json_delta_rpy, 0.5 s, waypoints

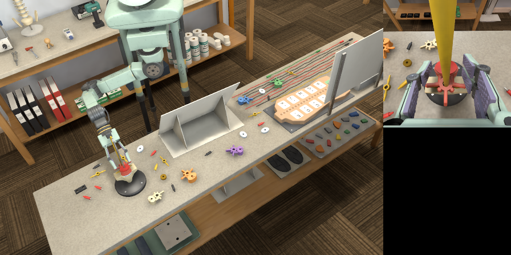R 769 -143 909, 67 37 -64, 48 -88 0, 55. Base. Camera 1714 262 2039, -70 -5 -71, 4 99 -11

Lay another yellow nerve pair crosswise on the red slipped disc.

{"arm": {"position": {"x": -65.5, "y": -32.7, "z": 35.2}, "rotation": {"roll": 2.2, "pitch": 9.2, "yaw": -6.2}, "grip": 0.53}}
